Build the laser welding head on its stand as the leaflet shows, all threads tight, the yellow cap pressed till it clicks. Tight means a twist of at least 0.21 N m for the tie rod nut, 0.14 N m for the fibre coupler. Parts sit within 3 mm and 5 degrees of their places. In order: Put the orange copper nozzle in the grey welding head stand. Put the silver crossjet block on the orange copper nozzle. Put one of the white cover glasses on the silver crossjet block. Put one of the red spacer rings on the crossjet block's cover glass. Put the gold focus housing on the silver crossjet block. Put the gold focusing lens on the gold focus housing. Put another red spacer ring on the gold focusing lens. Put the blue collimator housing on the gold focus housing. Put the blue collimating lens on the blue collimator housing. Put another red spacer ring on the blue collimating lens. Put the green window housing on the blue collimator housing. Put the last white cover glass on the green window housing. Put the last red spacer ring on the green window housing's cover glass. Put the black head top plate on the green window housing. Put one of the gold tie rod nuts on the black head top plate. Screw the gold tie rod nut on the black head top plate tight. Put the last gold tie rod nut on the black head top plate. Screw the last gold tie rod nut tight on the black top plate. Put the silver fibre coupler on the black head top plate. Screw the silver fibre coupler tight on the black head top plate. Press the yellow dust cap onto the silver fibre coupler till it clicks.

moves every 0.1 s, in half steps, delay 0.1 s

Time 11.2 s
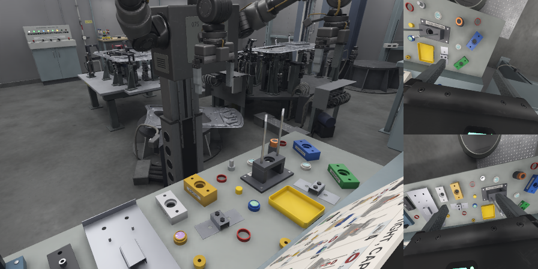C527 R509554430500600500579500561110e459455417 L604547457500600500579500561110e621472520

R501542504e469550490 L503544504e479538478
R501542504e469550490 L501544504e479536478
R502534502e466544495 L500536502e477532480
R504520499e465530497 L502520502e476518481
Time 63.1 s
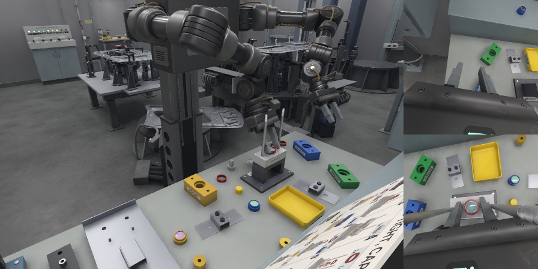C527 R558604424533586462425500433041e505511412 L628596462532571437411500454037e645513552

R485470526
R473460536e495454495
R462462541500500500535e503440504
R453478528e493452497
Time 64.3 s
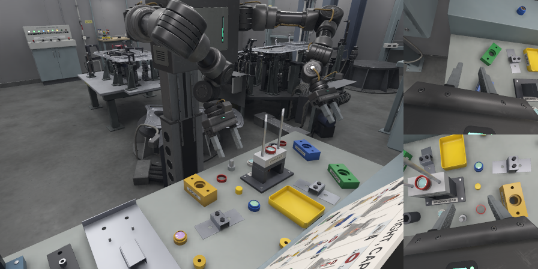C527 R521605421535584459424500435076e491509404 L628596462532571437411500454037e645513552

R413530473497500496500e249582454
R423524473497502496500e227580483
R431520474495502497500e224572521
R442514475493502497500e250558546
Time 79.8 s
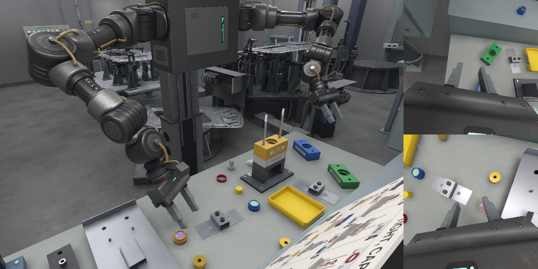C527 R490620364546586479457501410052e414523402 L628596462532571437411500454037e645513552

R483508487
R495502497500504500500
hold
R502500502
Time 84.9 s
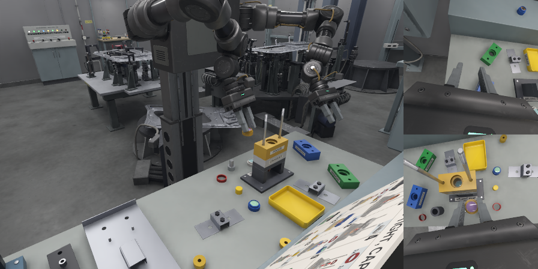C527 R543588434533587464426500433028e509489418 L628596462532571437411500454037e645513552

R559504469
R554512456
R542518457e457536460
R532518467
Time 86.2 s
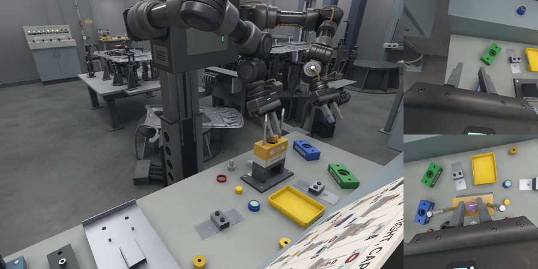C527 R558591424533587463425500433028e506496414 L628596462532571437411500454037e645513552

R502514502
R500514502
R500514502
hold
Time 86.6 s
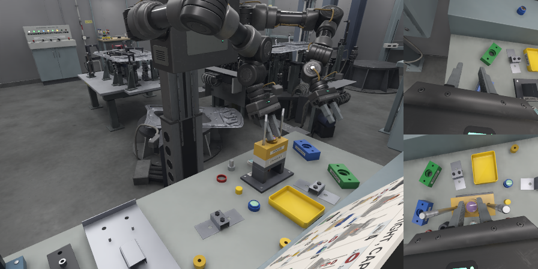C527 R558593424533587463425500433028e506498414 L628596462532571437411500454037e645513552

hold
hold
R502504502500500502514
R502504502500500500509
R502504502500500500500
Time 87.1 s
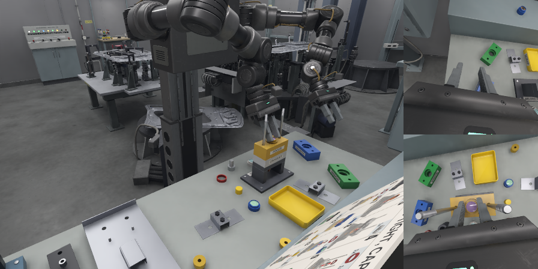C527 R558594424533587463425500433028e506498414 L628596462532571437411500454037e645513552

hold
hold
hold
hold
hold
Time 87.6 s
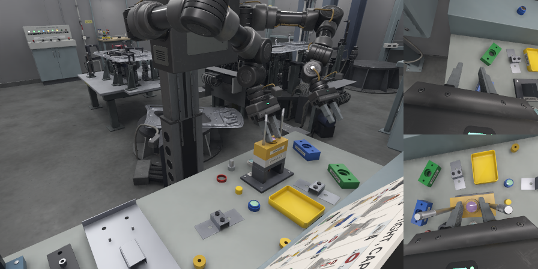C527 R558594424533587463425500433037e506499414 L628596462532571437411500454037e645513552

R492488512
R481472524
R469462539
R460462543500500500519
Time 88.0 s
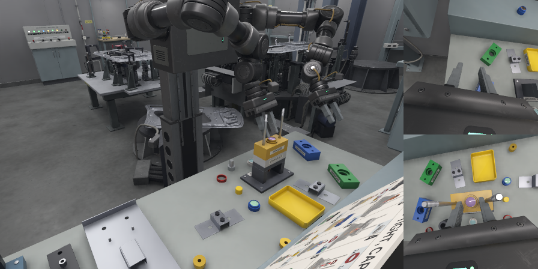C527 R555590427533587463425500433037e506496414 L628596462532571437411500454037e645513552

R456470524500502500500e473462489
R452482496498506500500e464458483
R438494466498510500500e442460469
R425498446498512500500e416478450
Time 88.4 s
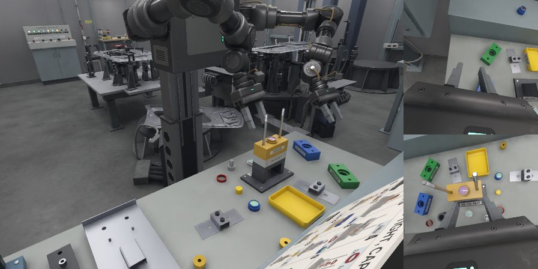C527 R543584428533586461423500436056e504485415 L628596462532571437411500454037e645513552

R415500436498512500500e393492437
R413498434498512500500e375506432
R411498435498514498500e361516433
R413500436498514498500
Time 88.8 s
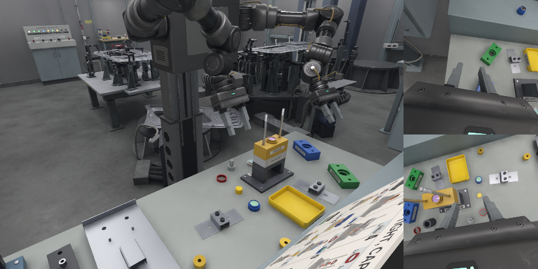C527 R527584416530586458418500443056e491484407 L628596462532571437411500454037e645513552

R413502436498514500500
R411504435498514500500
R410508433498514498500
R414510432498514498500
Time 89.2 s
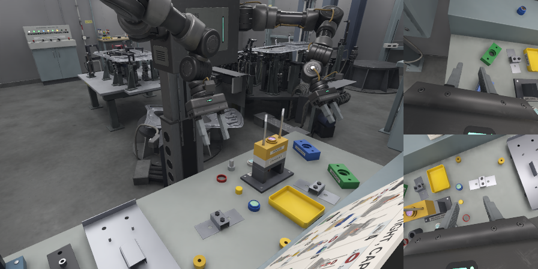C527 R508584401526585454413500451056e466487398 L628596462532571437411500454037e645513552

R418512429496514499500e307562497
R424514428496514499500e315572512
R425520426496514501500e330564527
R427524425498514500500e350548537
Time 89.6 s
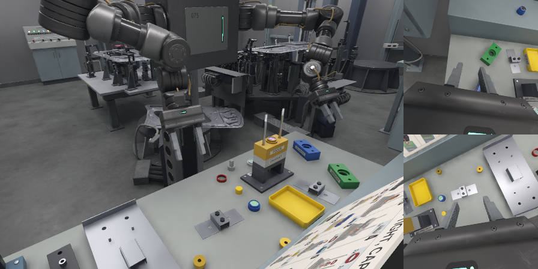C527 R490587385522584450408500460056e434497396 L628596462532571437411500454037e645513552

R431528423498514498500e371538539
R434532420498514498500
R435538415496514499500
R438540417496514499500
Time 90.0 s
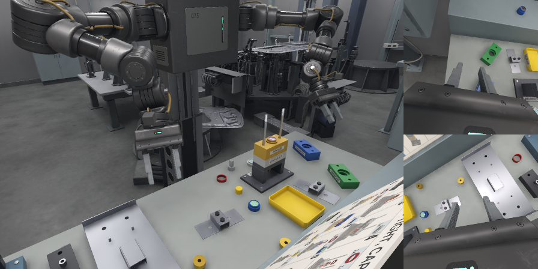C527 R475593367517583447405500470056e413504401 L628596462532571437411500454037e645513552

R439544415496514499500
R444546416498514498500
R446548417498514498500
R448548419496512499500
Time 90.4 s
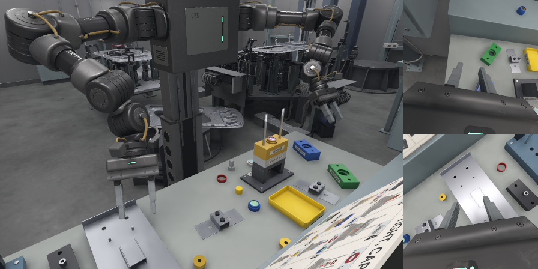C527 R462603349511582444402500480056e405510405 L628596462532571437411500454037e645513552

R448548415496512499500
R446546415498514498500
R448546417498514498500
R450548416496514499500
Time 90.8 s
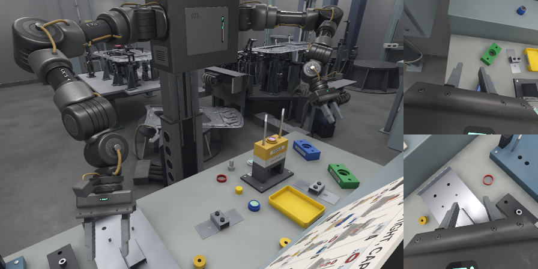C527 R449613330506581441401500490056e407515404 L628596462532571437411500454037e645513552

R455546422496512499500
R461540431496510499500
R473530448498508498500
R482520465498508500500
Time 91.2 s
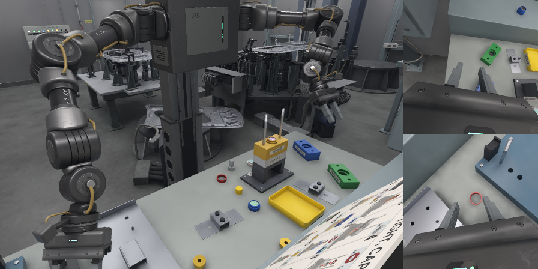C527 R438622314501579439400500498056e416523401 L628596462532571437411500454037e645513552

R494510483
R501502496
hold
hold
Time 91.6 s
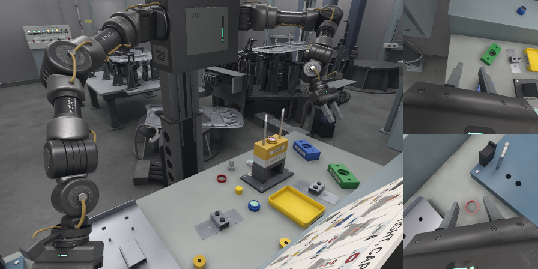C527 R436624309499579439400499500056e422528400 L628596462532571437411500454037e645513552

hold
hold
R505514503
R507526503500500498500
R505530503
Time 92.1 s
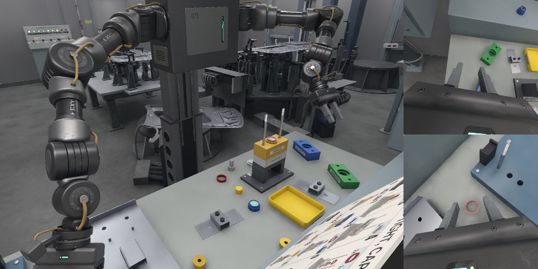C527 R437626309500579439400500500056e423529400 L628596462532571437411500454037e645513552

R503526505500500500500
R501516506
hold
hold
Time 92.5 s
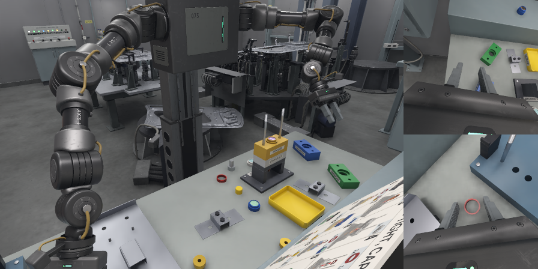C527 R437631309500579439400500500056e426534401 L628596462532571437411500454037e645513552

R503498505500500500470
hold
hold
hold
hold
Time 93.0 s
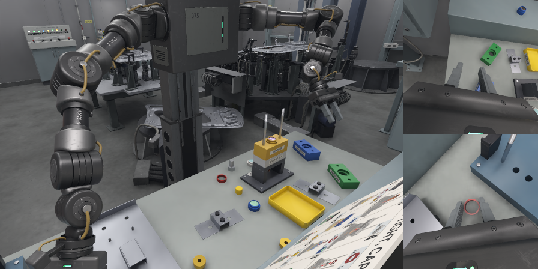C527 R437630309500579439400500500035e426534401 L628596462532571437411500454037e645513552

hold
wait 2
R504482507
R506466511
R514460519500498500500
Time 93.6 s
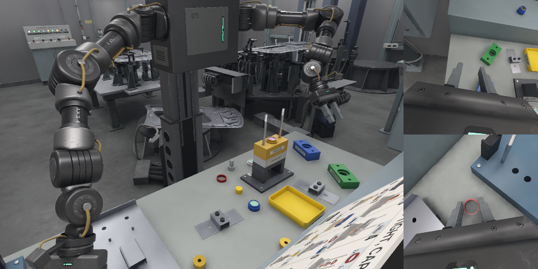C527 R437628309500579439400500500035e425533400 L628596462532571437411500454037e645513552

R523466530500496500500
R525474532500494500500
R524482526
R515492515
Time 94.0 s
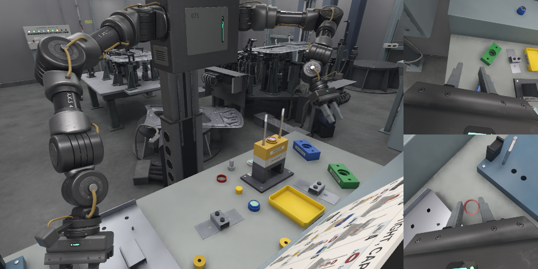C527 R441622314502579438400500497035e419525401 L628596462532571437411500454037e645513552

hold
hold
hold
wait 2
R501498506
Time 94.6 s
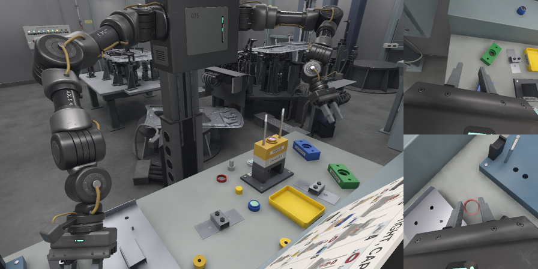C527 R442621315502579438400500497035e418524401 L628596462532571437411500454037e645513552

hold
hold
hold
R514490518500496500500
R530480535500494500500
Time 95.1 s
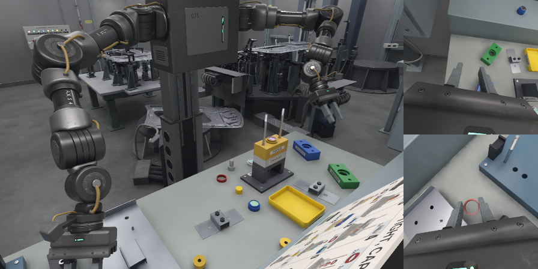C527 R442621315502579438400500497035e417524401 L628596462532571437411500454037e645513552

R548470553500492500500e480476504
R559464567500490500500
R567458578500486500500
R569456584502486502500
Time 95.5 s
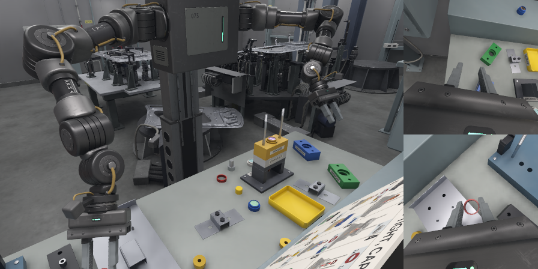C527 R451615325506579438400500491035e412518402 L628596462532571437411500454037e645513552

R573454585502486500500
R574454583502486500500
R574456583500486500500
R577458584500486502500e509482496
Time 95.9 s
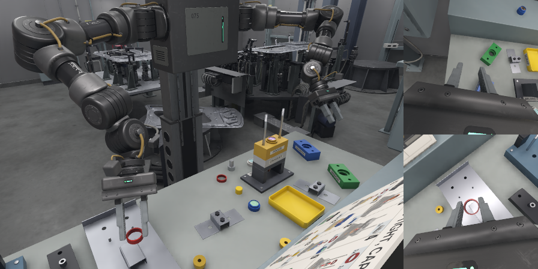C527 R465605342512579440402500481035e408514404 L628596462532571437411500454037e645513552

R577462586502486502500e519482494
R580466588502486502500e524486487
R580470588502486500500e530488488
R582472587500486500500
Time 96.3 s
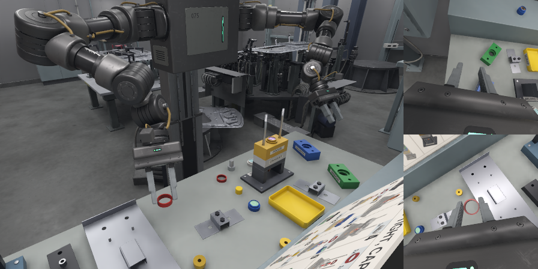C527 R480597360518579441404500471035e414510401 L628596462532571437411500454037e645513552

R582478587500486502500
R582482591502486502500
R582484591502488502500e585486484
R582484591500488502500e601482487
